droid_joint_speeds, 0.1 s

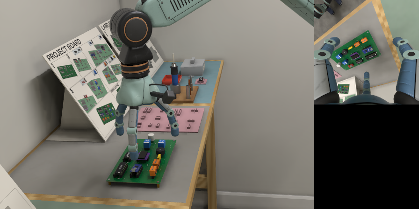R joints -24 35 69 -4 68 3, 533 243 965, -1 0 -100, 92 39 -1, 135, tips 0 -76 147, 65 37 147, -66 38 147. Torso joints 230. Camera 397 1049 1354, 11 -93 -36, -99 -9 -8

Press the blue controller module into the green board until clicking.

[-0.01, 0.38, -0.42, 0.00, 0.04, 0.01, 0.10, 0.000, 0.000, 0.000, -0.016, -0.008, 0.000, 0.016, -0.009, -0.002, 0.000]
